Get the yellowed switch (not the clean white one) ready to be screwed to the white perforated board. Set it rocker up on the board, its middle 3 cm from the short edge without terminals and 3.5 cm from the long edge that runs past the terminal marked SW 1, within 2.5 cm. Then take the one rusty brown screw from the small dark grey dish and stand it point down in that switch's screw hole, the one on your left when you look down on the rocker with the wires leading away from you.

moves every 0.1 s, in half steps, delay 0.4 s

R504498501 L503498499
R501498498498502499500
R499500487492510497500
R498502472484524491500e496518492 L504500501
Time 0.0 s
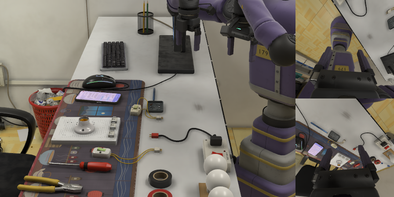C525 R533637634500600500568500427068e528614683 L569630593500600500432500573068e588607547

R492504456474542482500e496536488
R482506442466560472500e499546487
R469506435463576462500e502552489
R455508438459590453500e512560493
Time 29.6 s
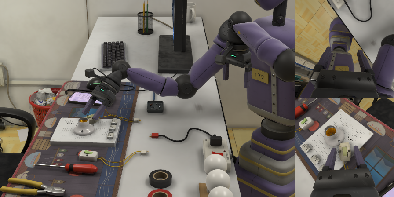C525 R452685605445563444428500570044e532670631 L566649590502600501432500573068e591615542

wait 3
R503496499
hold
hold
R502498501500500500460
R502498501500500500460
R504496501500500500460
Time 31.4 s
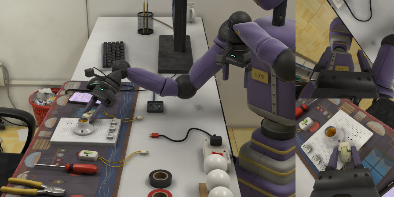C525 R452683605445563445430500571034e532670630 L566649590502600501432500573068e591615542

R522440532500526500500
R507450529500518500500
R490462522500510500500
R480476515e475478512
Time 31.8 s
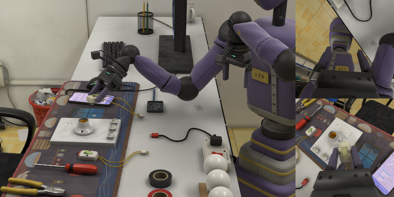C525 R457668611435562457444500583034e534670627 L566649590502600501432500573068e591615542

R480486508500502500500
R489494505
hold
hold
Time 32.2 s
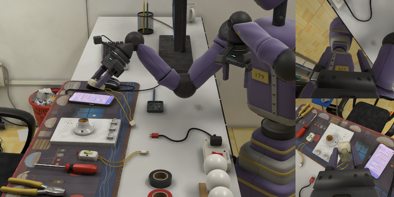C525 R456660616432563463452500588034e531667627 L566649590502600501432500573068e591615542

hold
hold
hold
hold
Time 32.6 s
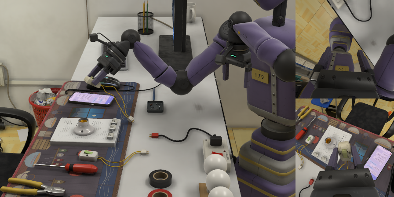C525 R453659617432563463453500588034e529665628 L566649590502600501432500573068e591615542

hold
hold
hold
hold
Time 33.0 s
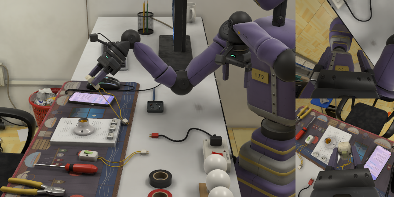C525 R453659617431563464453499588034e529665628 L566649590502600501432500573068e591615542

hold
hold
hold
hold
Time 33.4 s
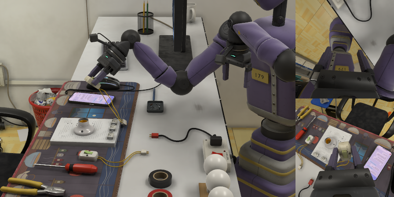C525 R453659617431563463453500588034e529665628 L566649590502600501432500573068e591615542

hold
hold
hold
hold
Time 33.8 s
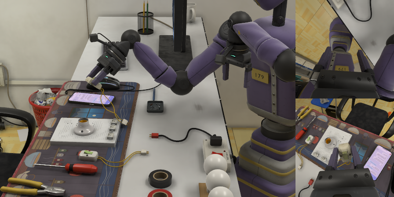C525 R453659617431563463453500588034e529665628 L566649590502600501432500573068e591615542

hold
hold
hold
hold
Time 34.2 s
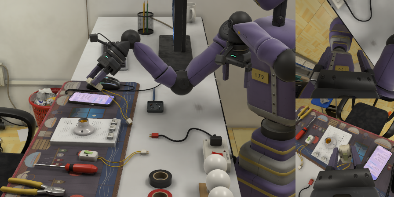C525 R453659617431563463453500588032e529665628 L566649590502600501432500573068e591615542

hold
hold
hold
hold
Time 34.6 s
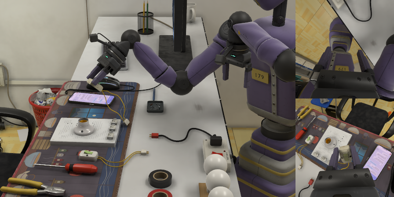C525 R453659617431563463453500588031e529665628 L566649590502600501432500573068e591615542

hold
hold
hold
hold
